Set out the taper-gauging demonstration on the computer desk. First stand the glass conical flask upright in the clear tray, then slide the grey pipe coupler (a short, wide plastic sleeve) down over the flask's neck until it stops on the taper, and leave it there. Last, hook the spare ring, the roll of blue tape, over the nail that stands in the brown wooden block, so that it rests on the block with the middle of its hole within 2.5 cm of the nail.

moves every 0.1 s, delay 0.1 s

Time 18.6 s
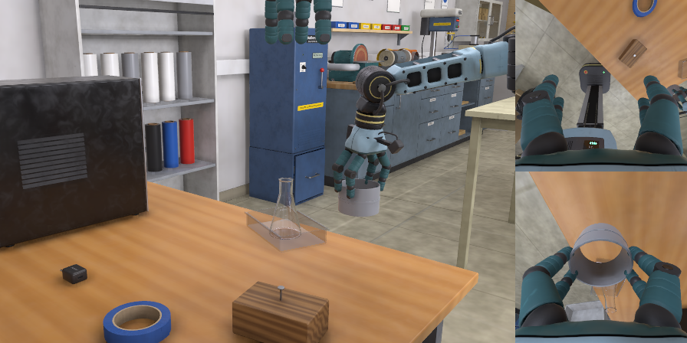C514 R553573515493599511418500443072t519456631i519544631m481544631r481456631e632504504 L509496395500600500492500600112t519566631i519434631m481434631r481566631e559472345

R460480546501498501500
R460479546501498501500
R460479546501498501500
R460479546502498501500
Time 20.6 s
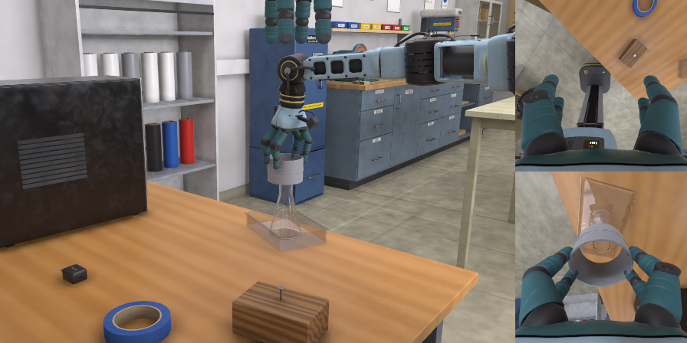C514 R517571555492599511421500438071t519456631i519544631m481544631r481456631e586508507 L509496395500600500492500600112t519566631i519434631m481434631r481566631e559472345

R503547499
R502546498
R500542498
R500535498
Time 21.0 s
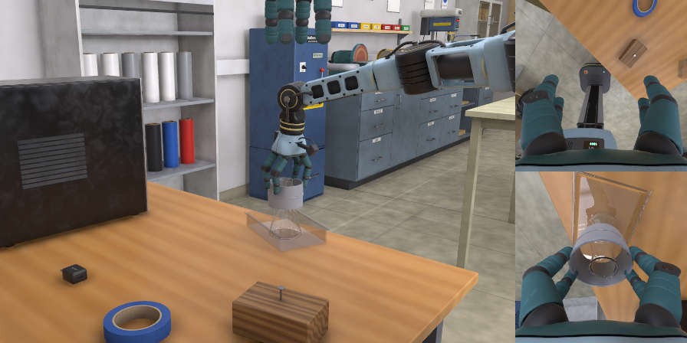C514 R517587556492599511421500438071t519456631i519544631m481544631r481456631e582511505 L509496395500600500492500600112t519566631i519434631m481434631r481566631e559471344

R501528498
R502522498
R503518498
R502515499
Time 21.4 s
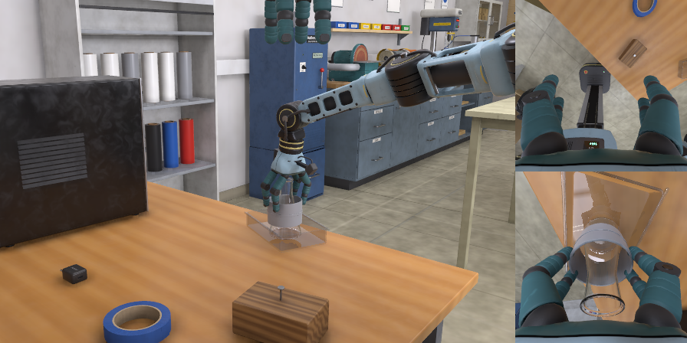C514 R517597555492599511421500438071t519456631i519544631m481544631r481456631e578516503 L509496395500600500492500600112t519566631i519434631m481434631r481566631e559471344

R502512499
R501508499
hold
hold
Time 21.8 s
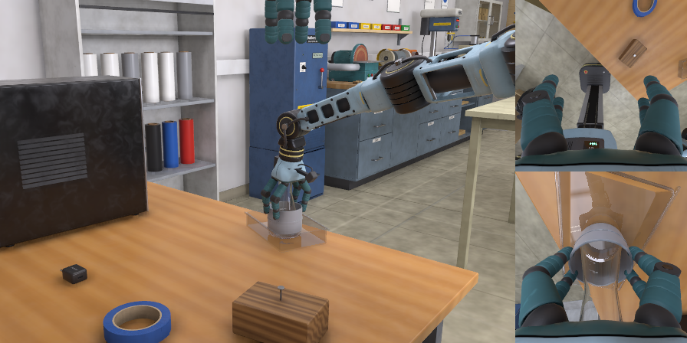C514 R517601556492599511421500438071t519456631i519544631m481544631r481456631e575519501 L509496395500600500492500600112t519566631i519434631m481434631r481566631e559471344

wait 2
Rt500506500i501490500m501491500r501510500
R501500499t500500501i500499500m500499500r500499500
R501499499t500498500i500502500m500502500r500498500
R501497499t500496500i500504500m500504500r500496500
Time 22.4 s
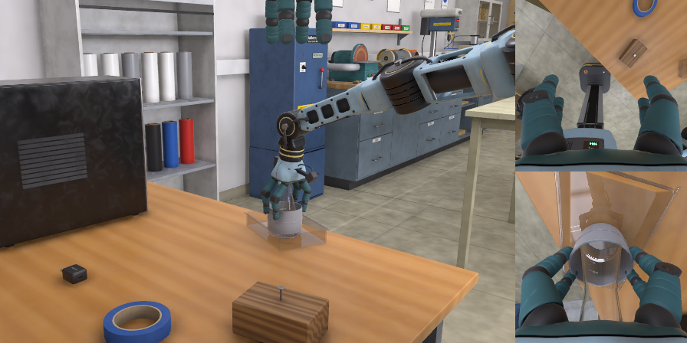C514 R517601556492599511421500438074t519455631i519545631m481545631r481455631e574520500 L510496395500600500492500600112t519566631i519434631m481434631r481566631e559471344

R501490498t500490500i500510500m500510500r500490500
R501480498t500489500i500512500m500511500r500489500
R501466497t500493500i500508500m500507500r500493500
R502454497i500503500
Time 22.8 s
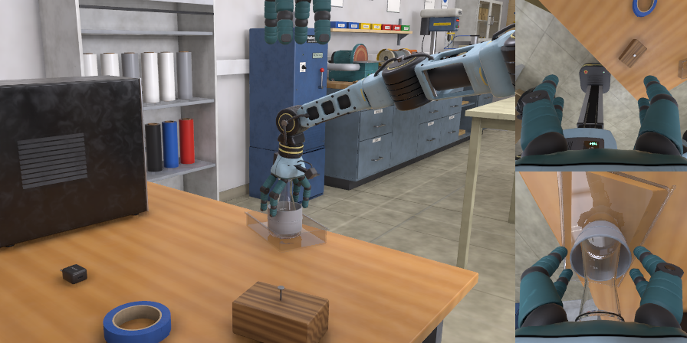C514 R517598556492599511421500438093t519445631i519554631m481554631r481446632e576518502 L509496395500600500492500600112t519566631i519434631m481434631r481566631e559471344

R503443496500499500500t499501500
R501437493500497500500
R494441481501489500500
R487451468503481500500
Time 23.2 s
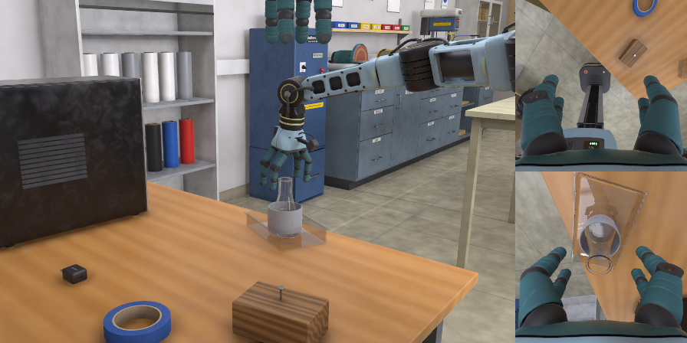C514 R517579554491599512423500437094t518445631i519556631m481555631r481445631e584510506 L509496395500600500492500600112t519566631i519434631m481434631r481566631e559471344

R480470456504473499500
R476488449505468499500
R473503445505465499500
R472510444505464499500
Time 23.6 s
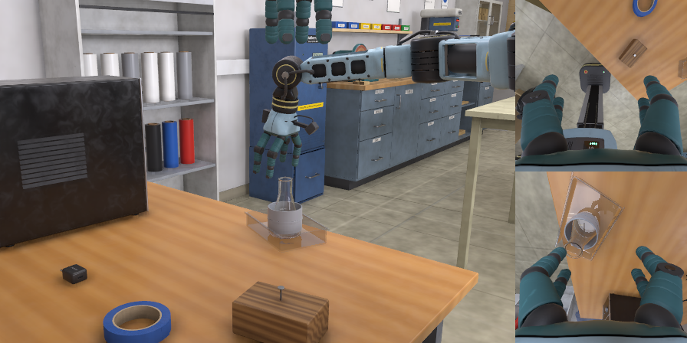C514 R510570540488598514446505416094t518445631i519556631m481555631r481445631e589507507 L509496395500600500492500600112t519566631i519434631m481434631r481566631e559471344

R473512444505464499500
R475512444505464499500
R475513443505464500500e483502494 Le501501503
R474513444506464500500
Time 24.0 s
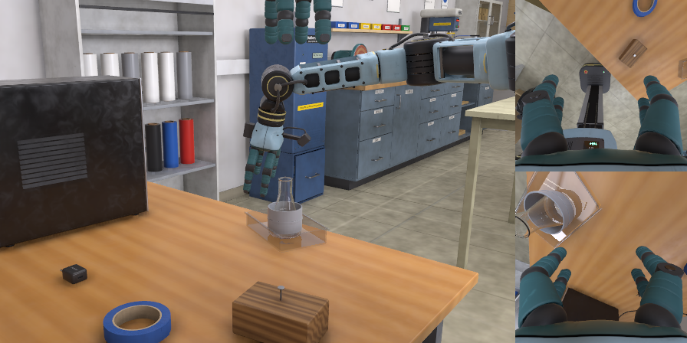C514 R500574522484598514485512402094t518445631i519556631m481555631r481445631e586508506 L509496395500600500492500600112t519566631i519434631m481434631r481566631e559471344

R473512445506464500500
R473511445506464499500
R473511444505464499500
R473512444505464499500
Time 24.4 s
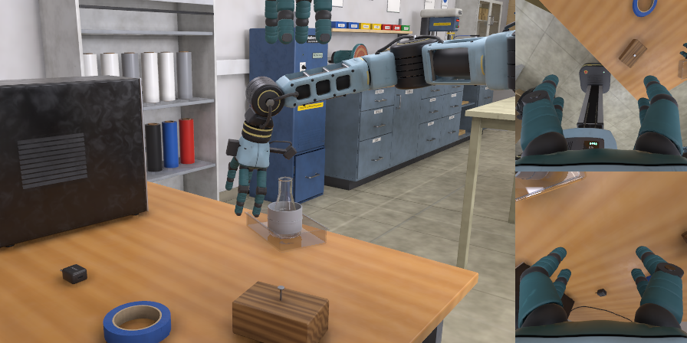C514 R491579503479597513528519406094t518445631i519556631m481555631r481445631e578509504 L509496395500600500492500600112t519566631i519434631m481434631r481566631e559471344

R474513444505464500500
R474513444505464500500e468505480
R474512444505465500500
R473511444506465500500
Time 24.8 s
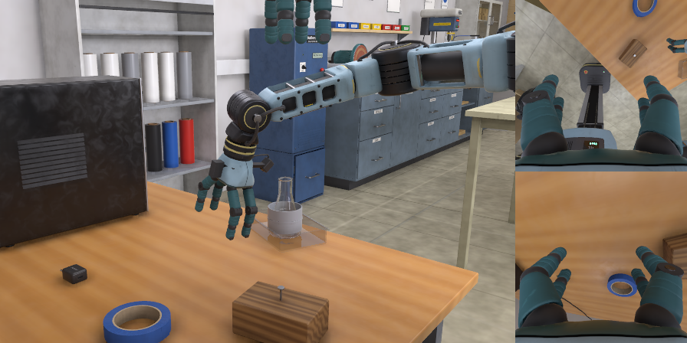C514 R481584484475596509564523427094t518445631i519556631m481555631r481445631e568511498 L509496395500600500492500600112t519566631i519434631m481434631r481566631e559471344

R473512444506465500500
R473513444506464500500
R473513443506464500500
R474514443505465500500
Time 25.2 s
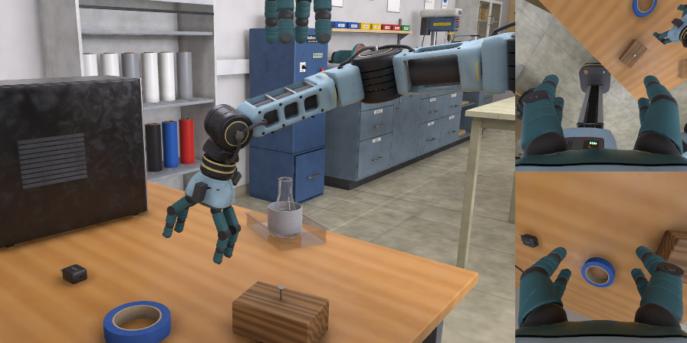C514 R471588465473596505588526461094t518445631i519556631m481555631r481445631e557514489 L509496395500600500492500600112t519566631i519434631m481434631r481566631e559471345

R475517446505470500500
R478520452504477500500
R483521463502486501500
R489519474501493501500
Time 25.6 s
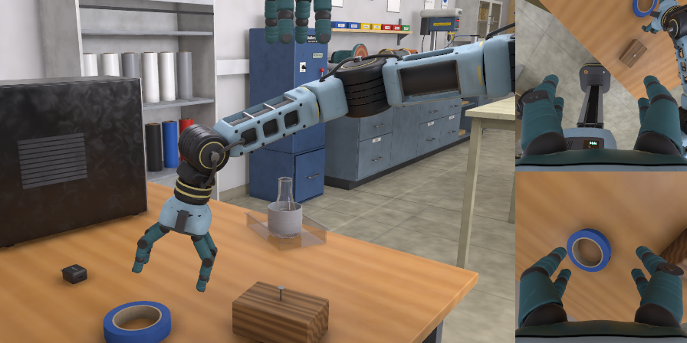C514 R462594448474596501596526495094t518445631i519556631m481555631r481445631e547518474 L509496395500600500492500600112t519566631i519434631m481434631r481566631e559471345

R496513486
hold
R501501499500500501500
hold
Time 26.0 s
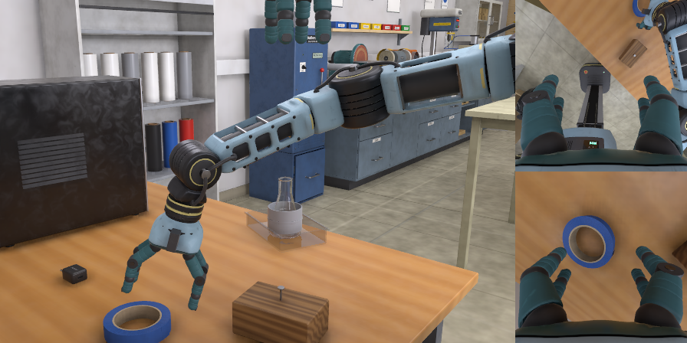C514 R460599443473596500596527499094t518445631i519556631m481555631r481445631e544521467 L509496395500600500492500600112t519566631i519434631m481434631r481566631e559471345

hold
hold
R501510500t500512500i500489500m500489500r500511500
R500520501
R500526501t500511500i500489500m500489500r500511500
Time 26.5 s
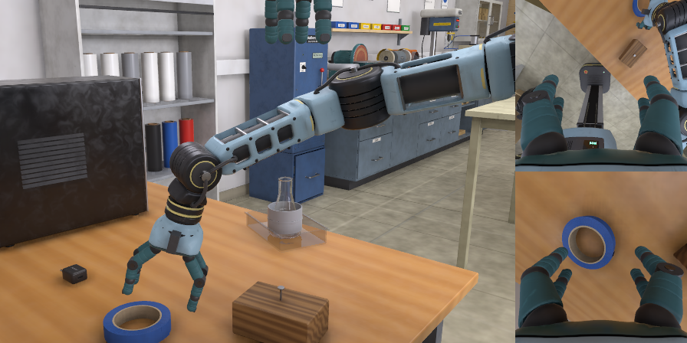C514 R460601443473596500596527499085t518451631i519551632m481551631r481449632e544522467 L509496395500600500492500600112t519566631i519434631m481434631r481566631e559471345

R500524501t500511500i500490500m500489500r500510500
R501520500t500512500i500489500m500489500r500511500
R501516500t500512500i500489500m500489500r500511500
R501514500t500505500i500489500m500490500r500511500
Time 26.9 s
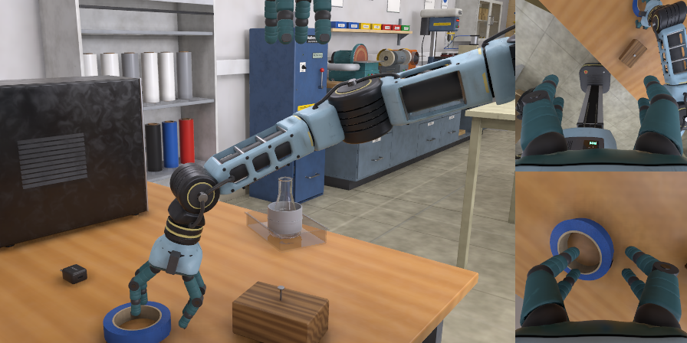C514 R460609443473596500596527499058t518465631i519539632m481538631r481461632e544527462 L509496395500600500492500600112t519566631i519434631m481434631r481566631e559471345

R501513499t500503500i500495500m500495500r500505500
R501510499i500499499m500499499r500501499
Rt500506499i500494499m500494499r500506499
R502501500t500501500i500498500m500498500r500502500
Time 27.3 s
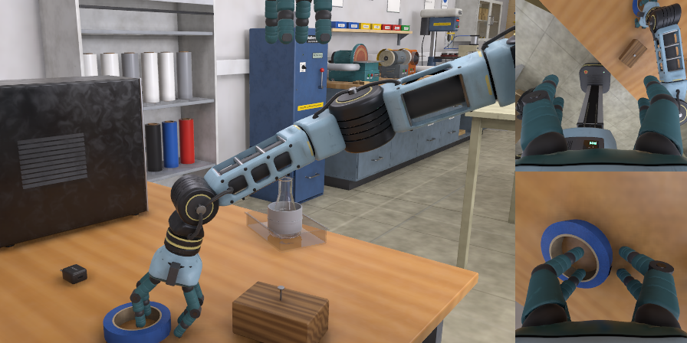C514 R459613443473596500596527499047t518469631i519532631m481532631r481468631e544530458 L509496395500600500492500600112t519566631i519434631m481434631r481566631e559471345

Ri500498500m500498500r500502500
hold
Rm500501500
Rt500512500i500489500m500488500r500512500
hold
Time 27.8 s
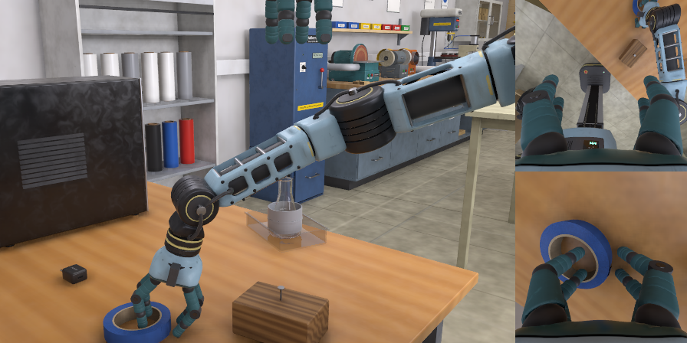C514 R459613443473596500596527499043t518470631i519529631m481529631r481470631e544530457 L510496395500600500492500600112t519566631i519434631m481434631r481566631e559471345

Rt500513500i500489500m500488500r500512500
Rt500506500i500496500m500495500r500506500
Rt500503500i500496500m500496500r500505500
Rt500504499i500496499m500496499r500505499
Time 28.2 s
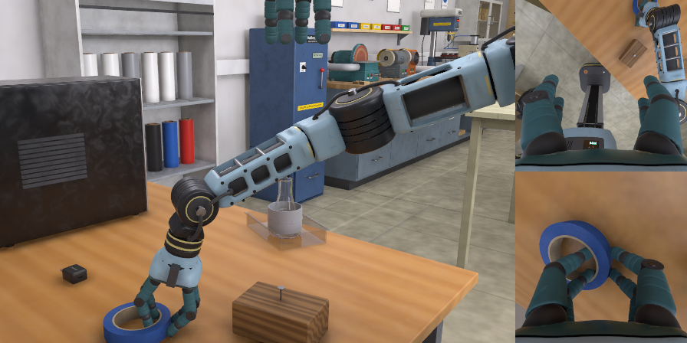C514 R459614444473596500596527499020t518483632i519519631m481518631r481482631e544530457 L509496395500600500492500600112t519566631i519434631m481434631r481566631e559471345

R502498499t500509496i500487496m500487495r500513495
Rt500512495i500483494m500482493r500517493
Rt500508497i500488496m500487495r500512495
Rt500506498m500488496r500510496
Ri500489496m500489496
